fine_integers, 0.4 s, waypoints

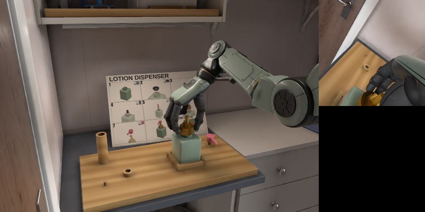R 692 -145 156, 0 0 -100, 40 91 0, 50, tips 20 22 149, 31 90 150, 8 91 150, -13 48 79. Base. Camera 180 410 497, 72 -61 -34, -65 -76 -1
69200,-14459,15557,6471,30694,-2,4979,1968,2163,14878,3076,8994,14957,826,9111,15021,-1338,4824,7949,0,0,0

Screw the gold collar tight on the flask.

69126,-14383,15662,-354,31404,-45,4963,1973,2139,14879,3076,9004,14957,826,9116,15017,-1339,4823,7959,-22,1,-1
